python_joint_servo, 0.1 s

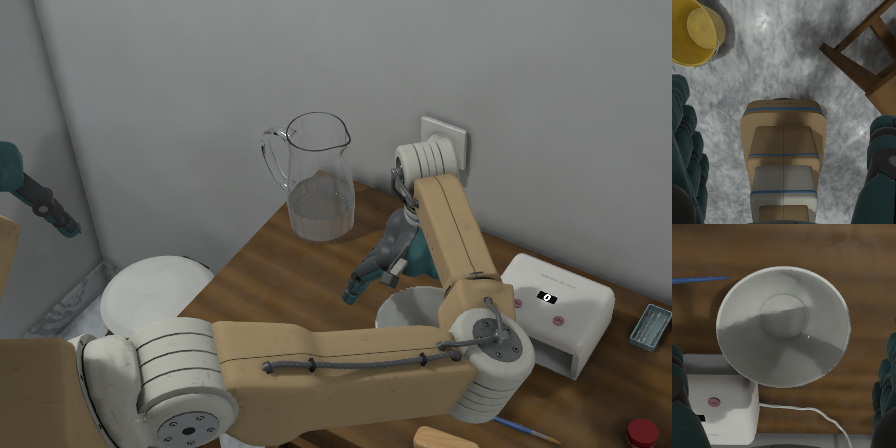R joints 6 67 87 -114 94 134, 413 -604 136, 0 0 -100, 71 71 -1, 156, tips 0 -108 173, 43 105 177, 14 105 177, -14 105 177, -43 105 177. L joints 63 -9 59 5 -117 115, 620 -9 229, -1 0 -100, 0 -100 0, 156, tips 0 97 180, 43 -93 183, 14 -93 183, -14 -93 183, -43 -93 183. Torso joints 497. Camera -649 -286 1388, 70 -13 -70, -22 -98 -4
right.servo_j([0.111, 1.165, 1.522, -1.987, 1.632, 2.345])
right.gripper.move(0.156)
right.move_thumb(0.000, -0.108, 0.173)
right.move_index(0.043, 0.105, 0.177)
right.move_middle(0.014, 0.105, 0.177)
right.move_ring(-0.014, 0.105, 0.177)
right.move_little(-0.043, 0.105, 0.177)
left.servo_j([1.101, -0.158, 1.026, 0.080, -2.035, 2.015])
left.gripper.move(0.156)
left.move_thumb(0.000, 0.097, 0.180)
left.move_index(0.043, -0.093, 0.183)
left.move_middle(0.014, -0.093, 0.183)
left.move_ring(-0.014, -0.093, 0.183)
left.move_little(-0.043, -0.093, 0.183)
torso.move(0.497)

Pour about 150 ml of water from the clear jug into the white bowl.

right.servo_j([0.113, 1.212, 1.541, -1.937, 1.646, 2.363])
right.move_index(0.043, 0.104, 0.176)
right.move_middle(0.014, 0.104, 0.176)
right.move_ring(-0.014, 0.105, 0.176)
right.move_little(-0.043, 0.104, 0.176)
